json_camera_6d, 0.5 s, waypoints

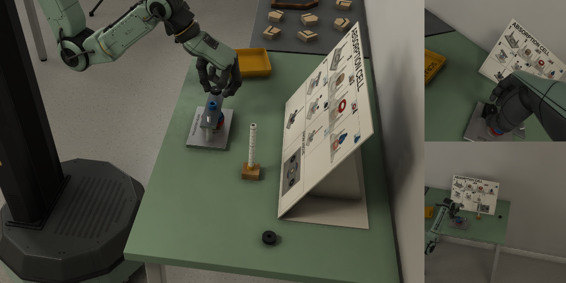R 16 -139 1310, 1 75 66, 96 18 -22, 32, tips 18 28 149, 31 78 150, 8 78 150, -14 51 68. Camera 851, -1 -76 -66
{"arm": {"position": [0.016, -0.139, 1.310], "rotation": [0.280, -0.632, 0.723, 0.960, 0.175, -0.218], "gripper": 0.032, "thumb": [0.018, 0.028, 0.149], "index": [0.031, 0.078, 0.150], "middle": [0.008, 0.078, 0.150], "ring": [-0.014, 0.051, 0.068]}}

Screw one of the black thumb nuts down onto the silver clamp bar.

{"arm": {"position": [0.049, -0.144, 1.314], "rotation": [0.280, -0.632, 0.723, 0.960, 0.177, -0.218], "gripper": 0.043, "thumb": [0.021, 0.025, 0.148], "index": [0.031, 0.086, 0.150], "middle": [0.008, 0.086, 0.150], "ring": [-0.014, 0.048, 0.079]}}
